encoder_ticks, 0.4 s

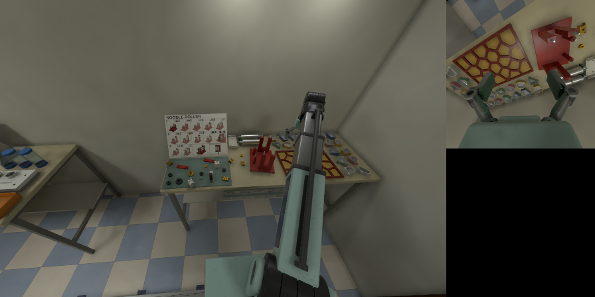R joints 25 108 118 91 0 -108 0, 628 -272 261, 0 0 -100, 42 91 0, 96. Torso joints 605. Base. Camera 37 165 791, 72 -5 -69, -6 -100 0
2335,3272,118,91,2047,824,2045,96,605,0,0,2048

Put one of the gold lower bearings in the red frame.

2319,3272,113,87,2049,824,2103,89,605,0,0,2048
